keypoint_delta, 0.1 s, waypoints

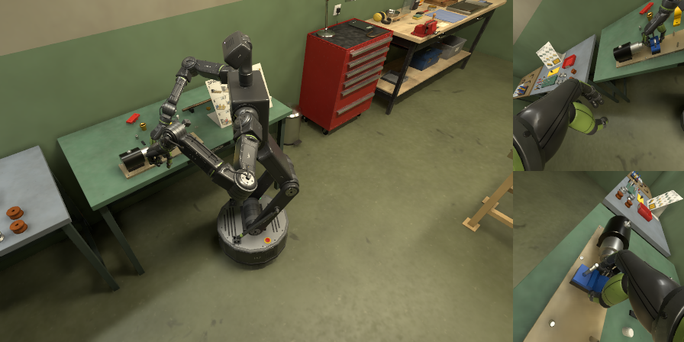R -533 1084 1267, 5 100 -6, -77 0 -64, 36, tips 15 21 124, 20 73 125, 4 73 125, -12 72 121, -28 69 109. L -375 822 857, 0 100 -1, 93 0 -37, 26, tips 15 -26 124, 23 -68 126, 6 -68 125, -10 -40 66, -21 -39 60. Base. Camera 1980, 0 71 71, 100 0 0

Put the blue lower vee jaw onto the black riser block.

R501501500506499504493499494t500495500i500505500m501505500r500505500l500506500 L500500500504500499495500502t500500500m500500500r500500501l500500500 B500500500
